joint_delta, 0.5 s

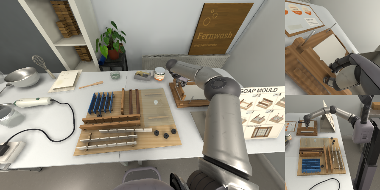R joints 112 29 43 59 92 87 -65, 600 -322 94, -1 0 -100, -5 -100 0, 9, tips 12 29 104, 20 49 106, 5 50 105, -9 37 47. Torso joints 845. Base. Head -6 49. Camera 130 -10 565, 66 -6 -75, -10 -100 0

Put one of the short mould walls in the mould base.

R485499498499497487509491t502518493i498489496m500492496r500500500 B500500500
